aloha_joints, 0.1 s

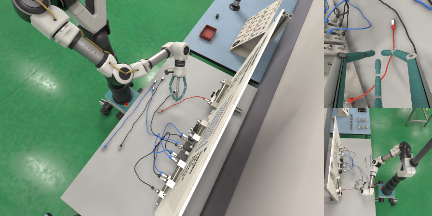R joints 45 -6 -91 72 19 -111 -38, 522 46 97, 35 -55 -76, -33 68 -65, 19, tips 0 -15 200, 14 8 200, -14 8 200. Torso joints 527. Base. Camera 709 -396 1038, -22 33 -92, 81 59 2
[0.788, -0.097, -1.595, 1.263, 0.327, -1.946, -0.667, 0.11, 0.000, -0.015, 0.200, 0.014, 0.008, 0.200, -0.014, 0.008, 0.200, 0.527, 0.000, 0.000, 0.000]

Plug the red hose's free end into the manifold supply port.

[0.753, -0.120, -1.501, 1.174, 0.375, -1.966, -0.576, 0.11, 0.000, -0.015, 0.199, 0.014, 0.009, 0.200, -0.013, 0.008, 0.200, 0.527, 0.000, 0.000, 0.000]
